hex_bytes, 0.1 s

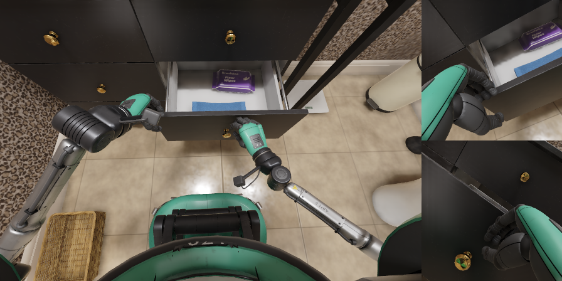R 96 529 223, -27 80 53, -24 -59 77, 9, tips 15 36 124, 21 59 125, 4 60 125, -13 58 122, -28 60 109. L -145 427 210, 23 97 2, 6 0 -100, 30, tips 15 -24 124, 21 -69 126, 4 -70 126, -12 -70 122, -28 -72 109. Base. Head -3 50. Camera 1076, 2 94 33, 100 -2 0

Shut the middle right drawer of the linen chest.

7FD7F97FD800800800FB37EF78482F80083C81D800818811800800800800800800800800800800800800AEE800800800800800800800800800800800800800800800800800800800800
